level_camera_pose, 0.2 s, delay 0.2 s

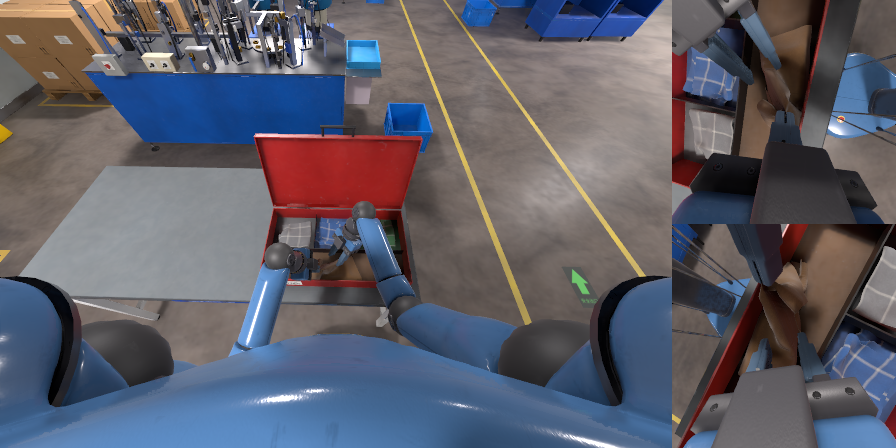R 1 777 337, -39 87 -31, -58 3 81, 39. L -73 749 281, 33 92 20, -2 22 -98, 2. Base. Head 0 58. Camera 1671, 0 85 53, 100 0 0
R500694334461587469442503581039 L482687320533592520498522402002 B500500500 E500500

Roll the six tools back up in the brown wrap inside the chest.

R499695333461586468440503580042 L482687320534592520498522402000
